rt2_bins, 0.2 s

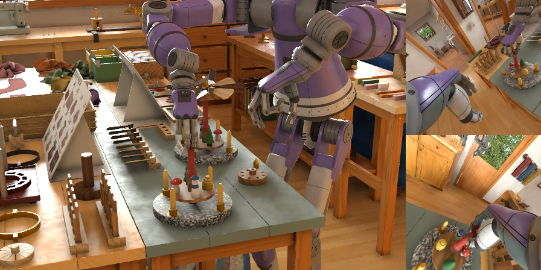R 545 19 197, 3 1 -100, 72 70 3, 10, tips 15 35 124, 23 60 125, 7 60 125, -10 44 56. L 599 325 327, 0 0 -100, -70 72 0, 46, tips 15 -17 124, 23 -77 126, 7 -77 125, -10 -41 66. Base. Camera 1581 1000 701, -70 -63 -32, -67 75 -2

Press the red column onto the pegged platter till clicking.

0 127 128 124 128 128 128 255 128 128 128 128 128 128 128 128 128 128 128 128 128 128 128 128 128 128 132 128 128 128 128 128 128 128 128 128 128 128 128 128 128 128
